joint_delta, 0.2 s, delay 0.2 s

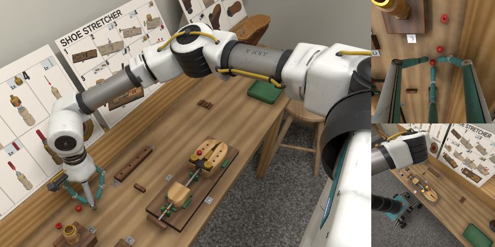R joints 81 17 -111 61 -87 66 -101, 602 -39 19, 0 -1 -100, 83 -56 0, 28, tips 0 -21 200, 18 10 200, -17 10 199. Torso joints 421. Base. Camera 105 273 835, 36 -63 -69, -87 -50 0

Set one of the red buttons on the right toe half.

R500500500501500500500487t500509500i493496500m506497501 B500500500
